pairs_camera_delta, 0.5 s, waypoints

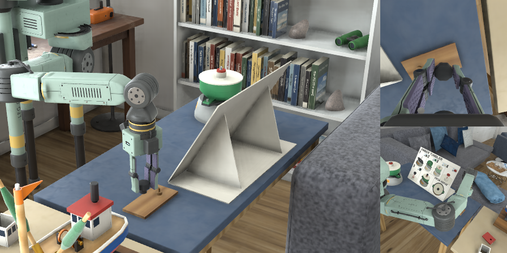R -116 139 1576, -1 91 42, -79 25 -56, 33. Base. Camera 862, 1 -91 -42

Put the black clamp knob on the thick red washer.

position x=+5 y=-30 z=-1 rotation rx=+0.0 ry=-3.2 rz=-1.4 grip=-33
